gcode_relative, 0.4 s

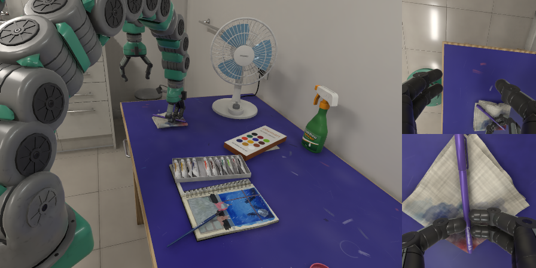R 702 18 8, -1 0 -100, 96 27 -1, 3, tips 0 -12 129, 12 8 130, -12 9 130. L 714 252 132, 0 0 -100, 86 -50 0, 76, tips 0 47 145, 12 -46 146, -12 -46 146. Camera -11 -615 498, 71 50 -50, 60 -80 7

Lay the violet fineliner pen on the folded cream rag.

T1 G91 G1 X0.0 Y0.0 Z0.0 A0.0 B0.0 C0.0 S21.6
T1 M100 (thumb) 0.0 -11.6 2.9
T1 M100 (index) 0.0 15.6 2.4
T1 M100 (middle) 0.0 13.1 1.5
T2 G91 G1 X0.0 Y0.0 Z0.0 A0.0 B0.0 C0.0 S76.1
